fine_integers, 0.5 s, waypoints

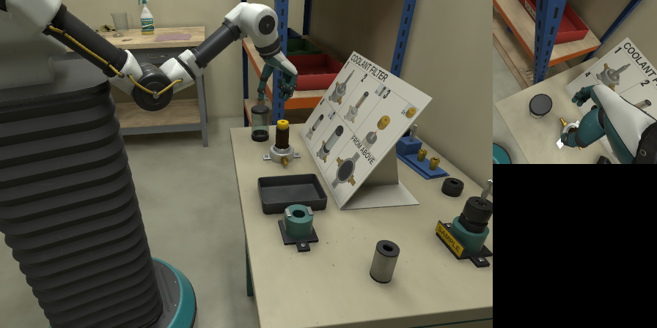R 571 -155 169, -18 7 -98, 98 9 -17, 66, tips 15 6 125, 24 88 125, 7 88 126, -10 40 66, -21 39 59. Base. Camera 109 -951 491, 36 78 -52, 90 -43 -2
57081,-15482,16868,-19965,-21781,1008,6646,1525,615,12464,2422,8756,12542,654,8766,12556,-997,4018,6564,-2095,3942,5945,0,0,0

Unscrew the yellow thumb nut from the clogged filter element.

56743,-18400,17399,-25673,-14459,1004,6676,1525,553,12463,2420,8776,12542,648,8843,12561,-1002,4023,6552,-2129,3942,5878,-1,-1,-2
